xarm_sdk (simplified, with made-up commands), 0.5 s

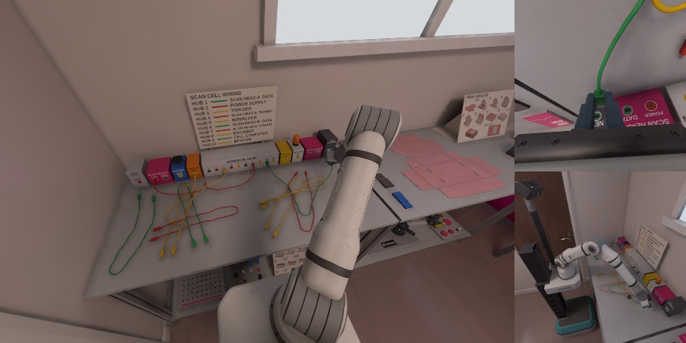R 640 -426 67, 53 -17 -83, 30 95 0, 14. Base. Camera 3 132 727, 70 -16 -70, -22 -97 0
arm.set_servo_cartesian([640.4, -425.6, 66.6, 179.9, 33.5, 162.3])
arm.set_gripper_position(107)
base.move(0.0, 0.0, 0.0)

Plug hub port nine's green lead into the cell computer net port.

arm.set_servo_cartesian([703.3, -478.0, 54.6, 179.9, 34.0, 180.5])
arm.set_gripper_position(0)
